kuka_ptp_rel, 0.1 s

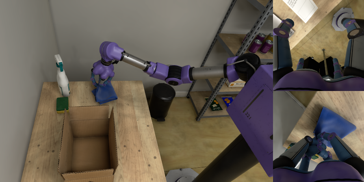R joints 44 30 64 67 -123 -55, 713 -550 61, 20 -2 -98, 9 100 0, 0, tips 0 23 144, 7 0 176, 0 -24 101, -15 0 181. L joints -1 137 118 -70 81 -93, 444 406 299, 0 0 -100, 0 -100 0, 195, tips 0 110 179, 110 0 179, 0 -110 179, -110 0 179. Camera 781 300 940, -24 -64 -73, -97 21 13

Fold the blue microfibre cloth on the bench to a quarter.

R: GRIP(0.3)
R: SET_thumb({thumb_x 0.0, thumb_y 0.3, thumb_z -3.1})
